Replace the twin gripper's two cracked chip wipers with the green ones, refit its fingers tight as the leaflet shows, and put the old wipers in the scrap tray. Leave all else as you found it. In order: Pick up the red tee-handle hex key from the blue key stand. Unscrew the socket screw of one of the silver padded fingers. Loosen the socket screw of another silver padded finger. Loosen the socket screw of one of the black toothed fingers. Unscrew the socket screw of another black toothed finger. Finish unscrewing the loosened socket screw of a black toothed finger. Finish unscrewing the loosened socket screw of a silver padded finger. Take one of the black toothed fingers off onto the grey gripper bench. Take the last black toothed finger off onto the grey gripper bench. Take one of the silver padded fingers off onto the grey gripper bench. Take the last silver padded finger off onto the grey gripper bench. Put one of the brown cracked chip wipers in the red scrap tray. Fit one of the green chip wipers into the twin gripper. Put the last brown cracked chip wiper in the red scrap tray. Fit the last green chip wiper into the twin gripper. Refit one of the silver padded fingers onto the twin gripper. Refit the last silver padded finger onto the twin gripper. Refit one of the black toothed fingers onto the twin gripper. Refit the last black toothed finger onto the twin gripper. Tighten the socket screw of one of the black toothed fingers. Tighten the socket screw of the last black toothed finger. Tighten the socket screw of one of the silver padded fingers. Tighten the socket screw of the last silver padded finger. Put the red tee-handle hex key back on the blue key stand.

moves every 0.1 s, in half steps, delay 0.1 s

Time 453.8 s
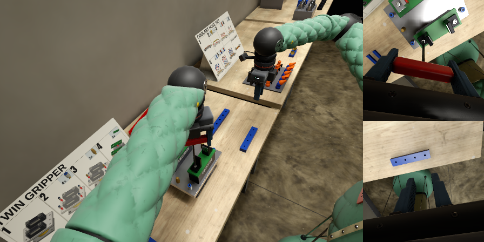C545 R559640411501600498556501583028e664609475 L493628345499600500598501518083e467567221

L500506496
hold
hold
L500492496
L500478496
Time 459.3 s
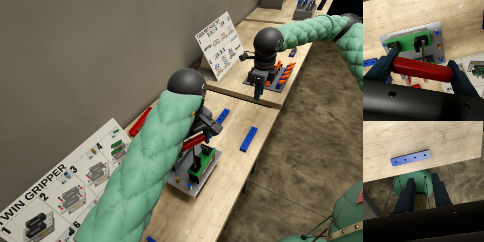C545 R559640411501600498556501583028e664609475 L493629345500600501415501448083e455595226

L501458494500460500500e510470502
L502468496500432500500e512466499
L504488497500406500500e512468499
L503498499501390498500e512470499
L500498500501390498500
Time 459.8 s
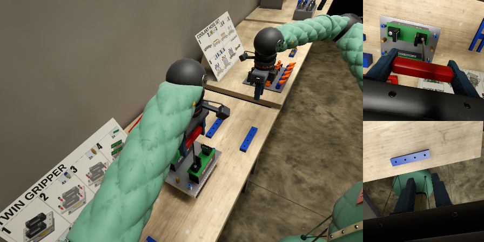C545 R559640411501600498556501583028e664609475 L493623344500600501452501412083e458587225

L500498500500390500500e513468500
L501498498500390500500
L501496498502390501500e516464499
L501496498502392501500
L499496497500390500500e517464501
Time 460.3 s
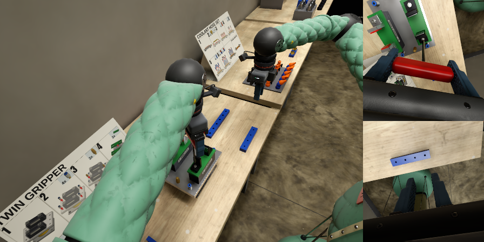C545 R559640411501600498556501583028e664609475 L493623345500600501548501412083e462577223

L499498497500396500500
L499496497500432500500
hold
hold
hold
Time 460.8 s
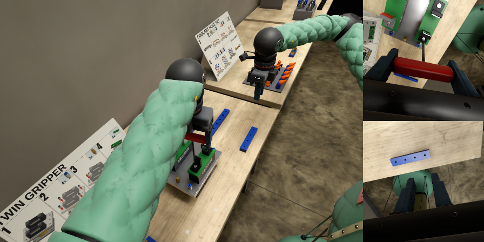C545 R559640411501600498556501583028e664609475 L493623345499600500593501464083e465571221

L502508496
L503518495
L502520496e493510506
L499514497e495506506
L501508498
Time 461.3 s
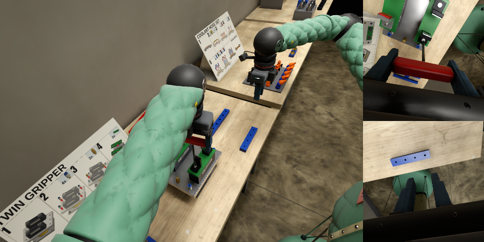C545 R559640411501600498556501583028e664609475 L493627345499600500593501463083e465572221

L501506498
L501506498
L501506498
hold
hold
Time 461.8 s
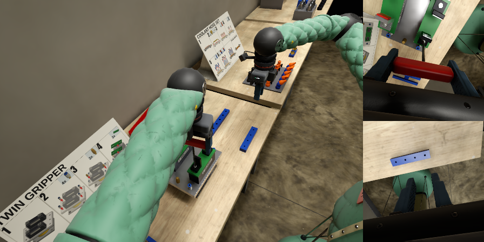C545 R559640411501600498556501583028e664609475 L493629345499600500593501463083e464572222

hold
L499498497502538501500
L499498497502574501500e483532508
L500498496502576501500
L502498496502558501500
L502498496502550501500
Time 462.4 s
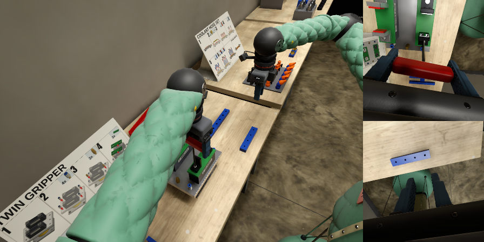C545 R559640411501600498556501583028e664609475 L493629345500600501572501431083e462577222

L501498498500548500500e490518511
L501498498500548500500
L501498498500546500500
L501498498502546501500
L501498498502548501500e491518509
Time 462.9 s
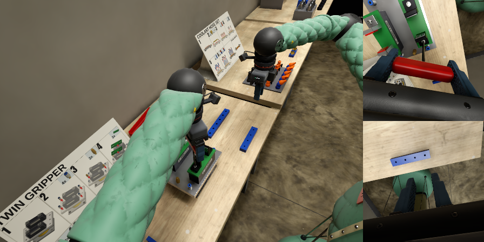C545 R559640411501600498556501583028e664609475 L493629345500600501536501407083e460581223

L501500498502548501500
L501500498502546501500
L499500497502530501500
hold
hold
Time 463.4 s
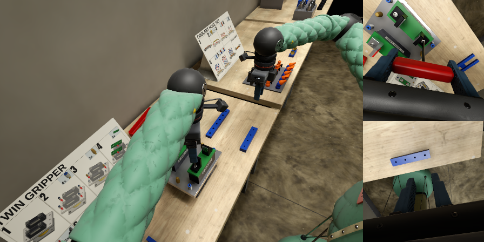C545 R559640411501600498556501583028e664609475 L493629345500600501498501400083e459585224

hold
L502500496502534501500e495512506
L502500496502564501500
L502500496502570501500
L502500496500562500500e490524511
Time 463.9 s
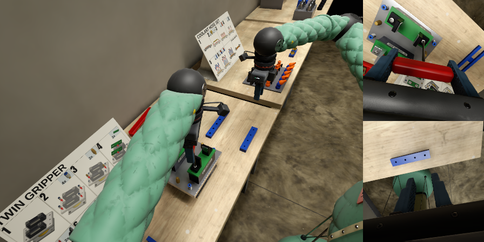C545 R559640411501600498556501583028e664609475 L493629345500600501476501403083e458586224

L501500498500558500500
L501500498502556501500
L501500498502556501500
L501498498502558501500e491522509
L501498498502558501500
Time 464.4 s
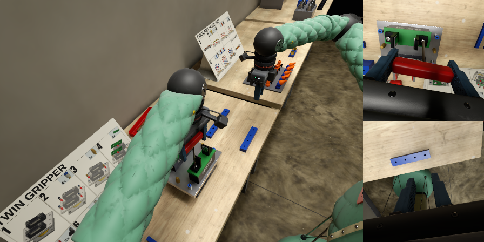C545 R559640411501600498556501583028e664609475 L493629345500600501432501427083e456591225

L502498496502554501500
L502498496502536501500
hold
L501498498500508500500
hold
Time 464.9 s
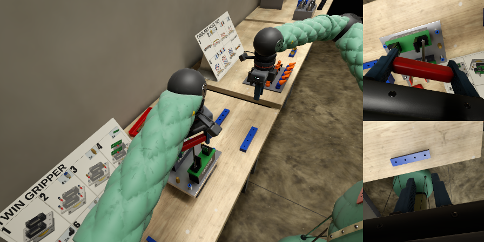C545 R559640411501600498556501583028e664609475 L493629345500600501412501452083e455594226

hold
L501490498502490501500e501494503
L501480498502474501500e504484500
L502456496502464501500e508474502
L507442499502462501500e510468507
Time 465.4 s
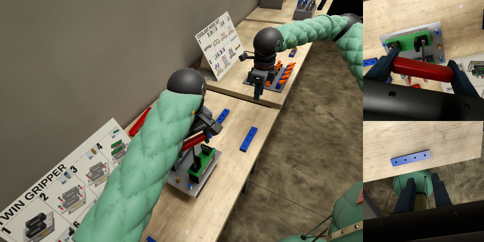C545 R559640411501600498556501583028e664609475 L493628345500600501416501446083e456592226

L524446524501462498500e510462536
L538462555501462498500e509460570
L549480574500462500500e509462588
L551498570500462500500e510470587
L539516549500462500500e506484562
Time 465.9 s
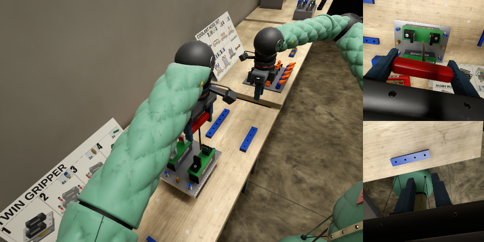C545 R559640411501600498556501583028e664609475 L500617355500600501440501420083e459581237

L521526525501458498500e503496537
L508520506503434499500e506488511
L504508500502406501500e514472504
L503496499502394501500e518462500
L502496501500390500500
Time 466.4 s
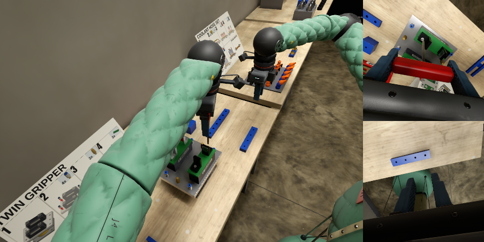C545 R559640411502600498556501583028e663608475 L505622363500600501491501400083e462574244

L498498499501388498500e523458498
L497498496501390498500
L498496495500392500500e525458498
L500496496500388500500
L501496498500390500500e531454504
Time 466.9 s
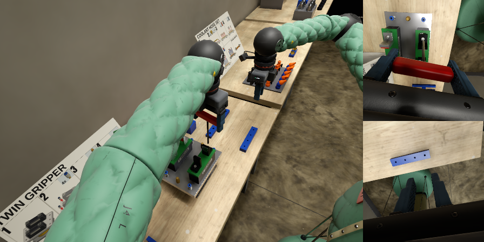C545 R559640411501600498556501583028e664609475 L505622363500600500579500439083e469562242

L501496498500388500500
L500496500500388500500e537448506
L499498497500390500500
L499496497500390500500e540450508
L499496497500390500500
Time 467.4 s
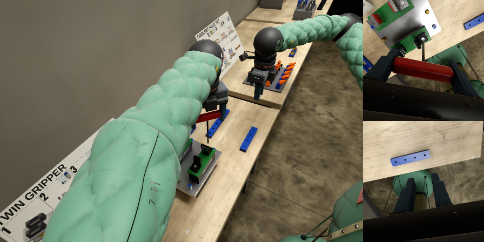C545 R559640411501600498556501583028e664608475 L505622363500600500594500534083e478548240

L499496497500392500500e549446514
L500496496500392500500
L502496496500390500500
L502498496500390500500e560446522
L502498496500388500500
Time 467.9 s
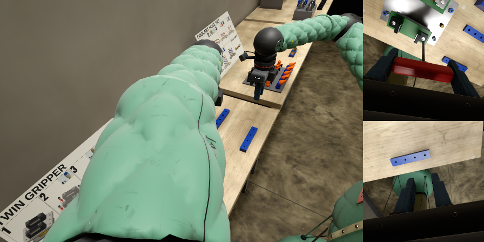C545 R559640411501600498556501583028e664608475 L504622363501600500522500598083e492534241

L502496496499398502500
L502496496500434500500
L501498498500476500500
hold
L499498497
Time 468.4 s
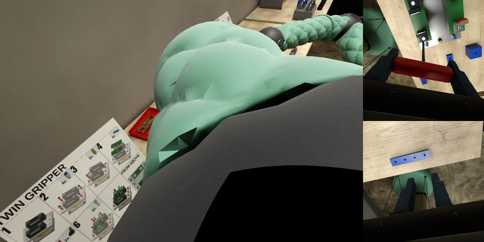C545 R559640411501600498556501583028e663608475 L505622363501600500454500589083e506523244

L502498496500500500500
L502508496500496500500
L500518496500492500500e480516515
L498520495500490500500e470522512
L497516496500490500500e470524512
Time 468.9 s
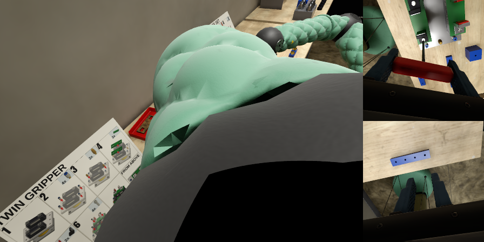C545 R559640411501600498556501583028e663609475 L505624363501600500451501587083e505523244

L499508497e473522511
L502506496e470524508
L502504496e470524508
L504506497e470524508
L502506496e475520510
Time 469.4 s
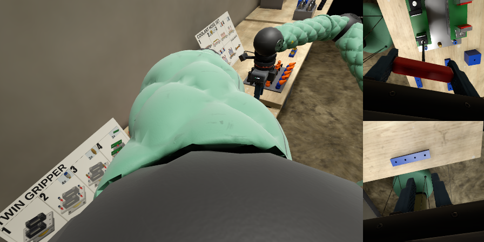C545 R559640411501600498556501583028e663609475 L504627362500600500447500585083e499528244

L502506496501500498500e484514510
Le488510512
hold
L502504496
L502492496e476522504
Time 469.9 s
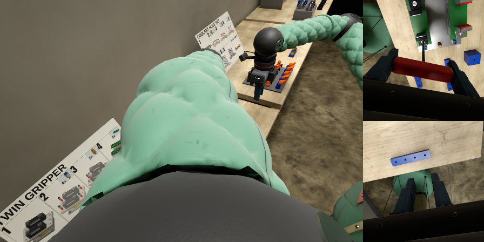C545 R559640411501600498556501583028e663608475 L504627362500600500447500585083e497529244

L503478495e464532496
L500468496e473524496
L502470496e491508505
L504480497e498502510
Le496504514
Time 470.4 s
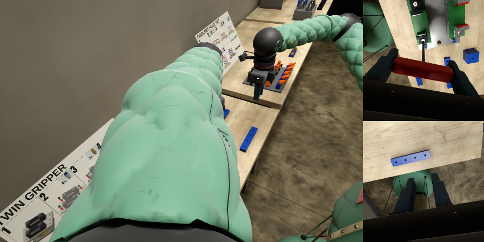C545 R559640411501600498556501583028e663609475 L504623362501600500447500585083e494533241

hold
hold
hold
hold
hold
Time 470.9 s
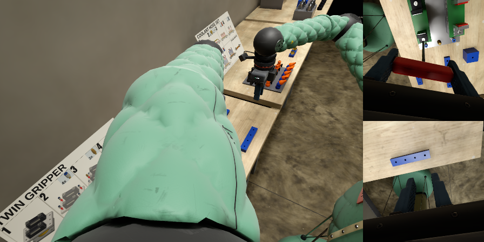C545 R559640411501600498556501583028e663609475 L505622362501600500447501585083e494532241

hold
L502498496
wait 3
L502508496500496500500
L501520498500494500500
L501522498500494500500
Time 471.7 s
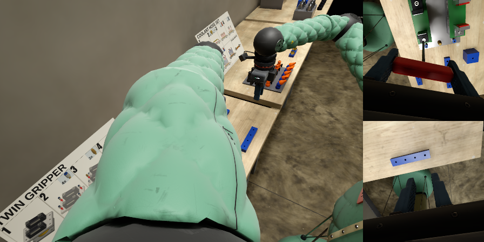C545 R559640411501600498556501583028e663609475 L505624362501600500446501584083e494532241

L500514500500494500500
L500508500
L501506498
L500506496
L500504496
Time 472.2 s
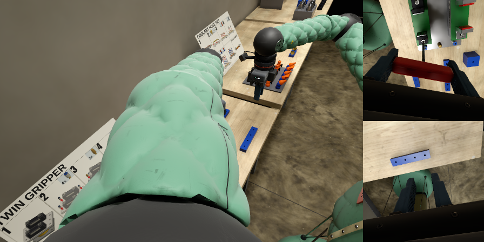C545 R559640411501600498556501583028e663609475 L505628363501600500443501582083e493533243

L500502496
L502500496
hold
hold
L500500496500544500500
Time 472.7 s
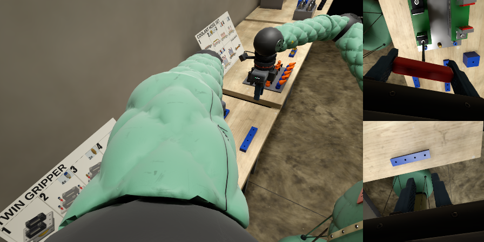C545 R559640411501600498556501583028e663609475 L505628363501600500443500582083e493533243

L500498496500588500500
L499500497500608500500e436564505
L501500498500610500500
L501498498499608502500
L501498498499608502500e450562512
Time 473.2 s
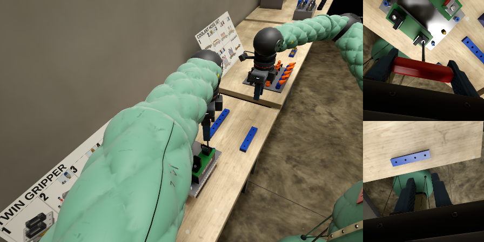C545 R559640411501600498556501583028e663608475 L505628363500600500520500598083e482544241

L501498498500606500500
L500498496500606500500e459556512
L500500496500608500500
L500500496500610500500e463556513
L500500496499610502500
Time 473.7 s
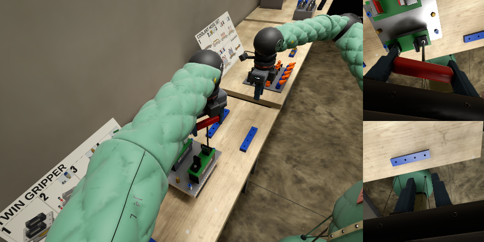C545 R559640411501600498556501583028e663608475 L504628363500600500592500538083e471558242

L502498496499608502500e470552517
L502498496499608502500
L499498497499606502500e474548519
L499498497499608502500
L499498497499610502500e476548518
